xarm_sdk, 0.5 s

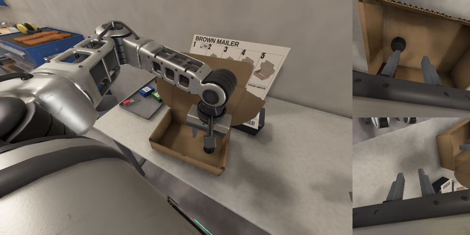R 330 -225 1011, -2 49 -87, -5 87 50, 30. L 338 103 931, 8 2 -100, -20 98 0, 45. Base. Head 36 48. Camera 104 46 1279, 54 39 -74, 59 -81 0
right.set_servo_cartesian([329.7, -225.4, 1010.6, 150.3, 0.3, -176.9])
right.set_gripper_position(232)
left.set_servo_cartesian([338.5, 103.0, 931.3, 179.9, 4.7, -168.2])
left.set_gripper_position(349)
base.move(0.0, 0.0, 0.0)
head.move(36.0, 47.9)

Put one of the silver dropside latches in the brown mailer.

right.set_servo_cartesian([329.5, -225.4, 1010.6, 150.4, 0.3, -176.9])
left.set_servo_cartesian([307.9, 206.2, 957.0, 179.7, 3.3, -172.0])
head.move(36.1, 47.9)
